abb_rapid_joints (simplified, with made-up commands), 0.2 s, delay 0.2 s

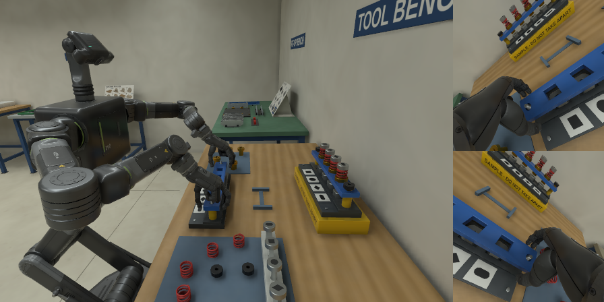R joints 83 50 -87 122 46 -78 76, 471 -164 921, 2 0 -100, 100 0 2, 66, tips 15 6 125, 23 87 126, 6 87 126, -10 40 66, -21 39 59. L joints 81 48 -84 122 45 -81 76, 468 156 921, 2 0 -100, -100 0 -2, 66, tips 15 -6 124, 24 -87 126, 6 -88 126, -10 -40 66, -21 -39 60. Torso joints 280. Base. Camera 591 -853 1359, -9 93 -35, 100 8 -4
T_ROB_R: MoveAbsJ [83.0,49.7,-87.0,121.7,45.5,-78.5,75.7], v10, fine, tool0;
T_ROB_R: g_MoveTo 66.0;
T_ROB_R: Set_thumb [14.7,6.1,124.6];
T_ROB_R: Set_index [23.5,87.2,125.6];
T_ROB_R: Set_middle [6.1,87.2,125.6];
T_ROB_R: Set_ring [-9.6,40.3,66.2];
T_ROB_R: Set_little [-21.5,39.2,59.4];
T_ROB_L: MoveAbsJ [80.6,48.5,-84.4,121.9,44.6,-80.5,76.0], v10, fine, tool0;
T_ROB_L: g_MoveTo 66.3;
T_ROB_L: Set_thumb [14.9,-6.2,124.4];
T_ROB_L: Set_index [24.1,-87.4,125.6];
T_ROB_L: Set_middle [6.5,-87.7,125.6];
T_ROB_L: Set_ring [-9.8,-40.4,66.1];
T_ROB_L: Set_little [-21.4,-38.9,59.7];
Set_torso [279.8];
Set_base [0.0,0.0,0.0];

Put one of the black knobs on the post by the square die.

T_ROB_R: MoveAbsJ [84.2,49.8,-86.0,122.0,47.2,-79.5,75.2], v30, fine, tool0;
T_ROB_R: g_MoveTo 65.7;
T_ROB_R: Set_thumb [14.7,6.5,124.6];
T_ROB_R: Set_index [23.4,87.0,125.6];
T_ROB_R: Set_middle [6.1,87.9,125.6];
T_ROB_R: Set_ring [-9.6,40.3,66.4];
T_ROB_R: Set_little [-21.3,39.3,59.4];
T_ROB_L: MoveAbsJ [81.8,49.4,-83.4,122.4,46.4,-81.0,74.9], v30, fine, tool0;
T_ROB_L: Set_thumb [15.0,-5.7,124.4];
T_ROB_L: Set_index [24.1,-87.3,125.6];
T_ROB_L: Set_middle [6.5,-88.1,125.6];
T_ROB_L: Set_little [-20.9,-38.9,59.1];
Set_base [0.1,-0.2,0.0];
